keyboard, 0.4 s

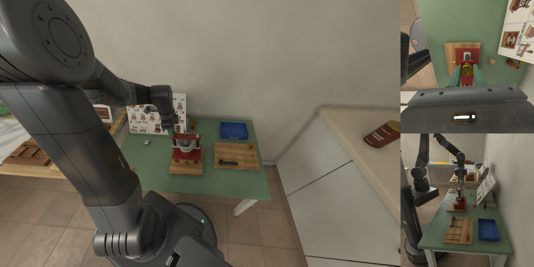R -146 528 442, 0 100 0, -2 0 100, 28. Base. Head -61 50. Camera 776, 0 77 64, 100 0 0

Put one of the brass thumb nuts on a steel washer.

> e51 x28
